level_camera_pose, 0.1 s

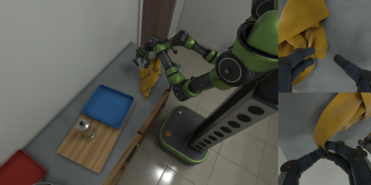R 174 874 876, -64 77 -9, -22 -29 -93, 0, tips 0 -5 141, 12 8 144, -12 7 144. L 53 879 768, 0 100 -1, -99 0 12, 36, tips 0 27 145, 12 -27 147, -12 -27 146. Base. Camera 978, 3 85 52, 100 -4 0
R543718469436577491478471407000t500500500i500500500m500500500 L513720442500600499401500512036t500500500i500500500m500500500 B500500500

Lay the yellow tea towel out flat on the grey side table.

Rt500515492i500485493m500486493 L514721444500600500405500531035t500499500i500501500m500501500
